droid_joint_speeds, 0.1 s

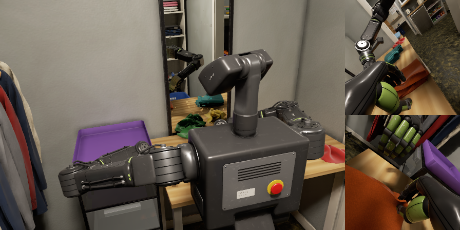R joints 83 29 -105 88 117 -35 -48, 469 4 845, 1 12 -99, 4 99 12, 4, tips 16 40 122, 20 58 125, 3 59 125, -13 55 122, -27 57 109. L joints 56 63 -75 118 115 -41 -58, 356 105 888, 1 -34 -94, -3 94 -34, 40, tips 15 -19 124, 21 -74 125, 4 -74 125, -13 -74 122, -28 -76 109. Torso joints 405. Base. Camera -564 313 1580, 90 -18 -40, -22 -97 -6

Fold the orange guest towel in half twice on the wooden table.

[0.05, 0.20, 0.15, 0.14, 0.08, -0.10, -0.06, 1.00, 0.000, 0.000, 0.000, 0.000, 0.000, 0.000, 0.000, 0.000, 0.000, 0.000, 0.000, 0.000, 0.000, 0.000, 0.000, 0.00, 0.00, 0.00, 0.00, 0.00, 0.00, 0.00, 0.58, 0.000, 0.000, 0.000, 0.000, 0.000, 0.000, 0.000, 0.000, 0.000, 0.000, 0.000, 0.000, 0.000, 0.000, 0.000, 0.000, 0.000, 0.000, 0.00]
